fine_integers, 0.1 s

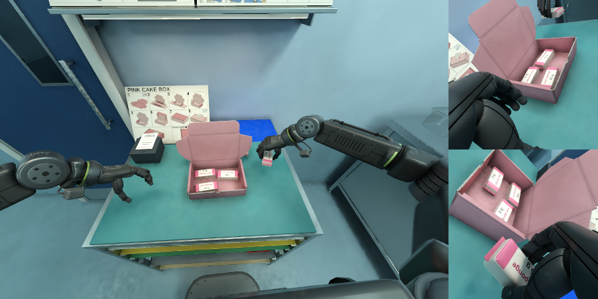R 516 -218 988, 11 -4 -99, 28 96 -1, 31, tips 14 16 105, 17 60 105, 3 59 105, -10 59 102, -23 55 92. L 378 228 1040, -20 -23 -95, -76 65 0, 58, tips 12 -4 104, 18 -74 105, 4 -75 105, -10 -75 102, -23 -76 91. Base. Head -5 46. Camera 133 -7 1451, 69 -6 -72, -9 -100 0
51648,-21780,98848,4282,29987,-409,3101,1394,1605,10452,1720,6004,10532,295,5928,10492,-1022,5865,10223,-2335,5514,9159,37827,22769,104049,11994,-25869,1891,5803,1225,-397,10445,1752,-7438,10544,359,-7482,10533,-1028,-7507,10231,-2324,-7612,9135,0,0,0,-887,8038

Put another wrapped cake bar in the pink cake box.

49211,-17845,99280,9325,29357,-469,1605,1366,3223,10099,1701,5102,10337,324,5356,10314,-1065,5645,10178,-2332,5501,9158,37814,22781,104047,12000,-25875,1894,5817,1231,-387,10445,1752,-7451,10543,332,-7500,10528,-1032,-7464,10227,-2286,-7555,9178,2,-2,-1,-917,8029
